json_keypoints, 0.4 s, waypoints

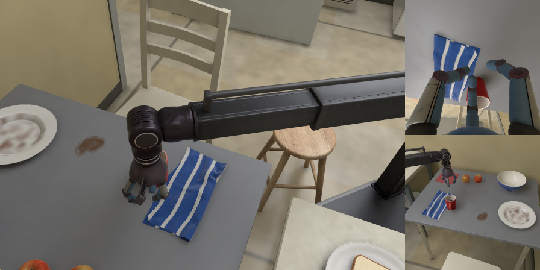R 972 -184 124, 0 -1 -100, 51 -86 1, 28, tips 0 -14 146, 33 19 146, -12 7 147. Camera 1090 312 897, -31 -60 -73, -91 41 5
{"arm": {"points": [972.0, -183.7, 244.0, 960.0, -164.1, 123.9, 984.4, -204.9, 124.1], "thumb": [0.0, -13.5, 146.4], "index": [32.8, 19.1, 146.5], "middle": [-12.2, 6.5, 147.1]}}

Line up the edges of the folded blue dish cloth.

{"arm": {"points": [971.9, -183.9, 144.1, 959.8, -164.2, 24.0, 984.3, -205.1, 24.3], "thumb": [0.0, -13.3, 146.3], "index": [32.5, 18.8, 147.2], "middle": [-12.1, 6.3, 147.1]}}
